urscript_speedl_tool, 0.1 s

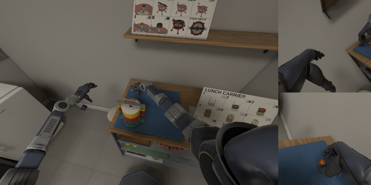R -15 675 653, -6 99 14, -39 -15 91, 34, tips 15 22 124, 21 71 126, 4 71 126, -13 72 121, -27 74 109. L -337 546 509, 16 80 57, -21 60 -77, 96, tips 15 12 123, 21 -106 124, 4 -106 125, -13 -107 122, -28 -104 102. Base. Camera 1563, 0 73 69, 100 0 0

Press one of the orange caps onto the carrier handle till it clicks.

speedl(in_tool([0.002, 0.003, 0.012, 0.00, 0.00, 0.00]), a=5) # right
rq_move(165) # right
set_thumb([0.000, 0.000, 0.000]) # right
set_index([0.000, 0.000, 0.000]) # right
set_middle([0.000, 0.000, 0.000]) # right
set_ring([0.000, 0.000, 0.000]) # right
set_little([0.000, 0.000, 0.000]) # right
speedl(in_tool([0.000, 0.000, 0.000, 0.00, 0.00, 0.00]), a=5) # left
rq_move(0) # left
set_thumb([0.000, 0.000, 0.000]) # left
set_index([0.000, 0.000, 0.000]) # left
set_middle([0.000, 0.000, 0.000]) # left
set_ring([0.000, 0.000, 0.000]) # left
set_little([0.000, 0.000, 0.000]) # left
set_base([0.000, 0.000, 0.00])
